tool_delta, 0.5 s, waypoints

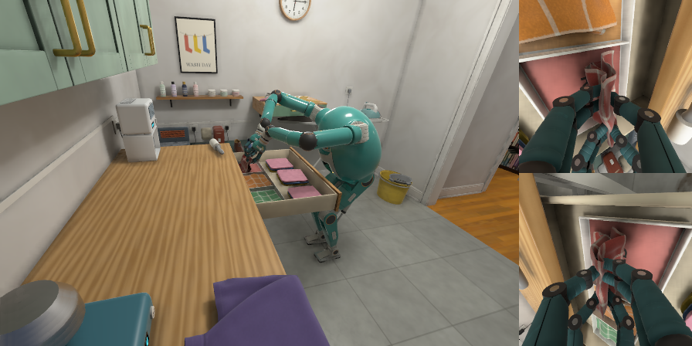R -57 585 1446, -45 84 -29, 80 53 30, 0, tips 0 -16 145, 12 1 147, -12 2 146. L -46 591 1373, -53 84 6, -84 -52 -13, 0, tips 0 10 147, 12 -8 148, -12 -7 147. Base. Camera 1433, 1 44 90, 100 -3 0

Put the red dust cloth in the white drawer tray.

R498530508497500500500t500519491i500486493m500488494 L499471508503500499499t500477487i500519491m500518492
